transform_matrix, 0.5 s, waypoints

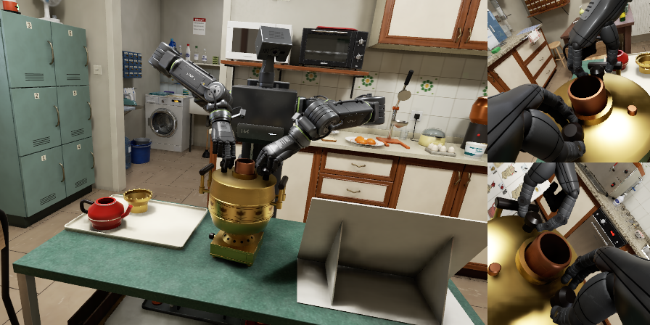R 551 -56 279, -1 -1 -100, 90 43 -2, 30, tips 13 19 104, 20 61 105, 5 62 105, -8 33 52, -18 33 47. L 569 64 278, -30 -22 -93, -59 80 0, 20, tips 12 -23 104, 20 -55 105, 5 -57 106, -9 -36 47, -18 -36 43. Base. Camera 1371 96 532, -95 -12 -29, -15 99 8
right matrix: -0.429 0.903 -0.013 0.551 0.903 0.429 -0.013 -0.056 -0.006 -0.018 -1.000 0.279; gripper: 0.030; thumb: 0.013 0.019 0.104; index: 0.020 0.061 0.105; middle: 0.005 0.062 0.105; ring: -0.008 0.033 0.052; little: -0.018 0.033 0.047
left matrix: -0.747 -0.594 -0.299 0.569 -0.553 0.804 -0.217 0.064 0.369 0.003 -0.929 0.278; gripper: 0.020; thumb: 0.012 -0.023 0.104; index: 0.020 -0.055 0.105; middle: 0.005 -0.057 0.106; ring: -0.009 -0.036 0.047; little: -0.018 -0.036 0.043
base: 0.000 0.000 0.000

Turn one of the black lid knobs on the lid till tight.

right matrix: -0.577 0.817 -0.003 0.553 0.817 0.577 -0.001 -0.057 0.001 -0.003 -1.000 0.279; gripper: 0.007; thumb: 0.013 0.028 0.103; index: 0.020 0.053 0.104; middle: 0.005 0.054 0.104; ring: -0.008 0.033 0.055; little: -0.018 0.033 0.050
left matrix: -0.747 -0.594 -0.299 0.569 -0.553 0.805 -0.218 0.063 0.370 0.003 -0.929 0.278; gripper: 0.005; thumb: 0.014 -0.033 0.102; index: 0.019 -0.048 0.103; middle: 0.005 -0.050 0.103
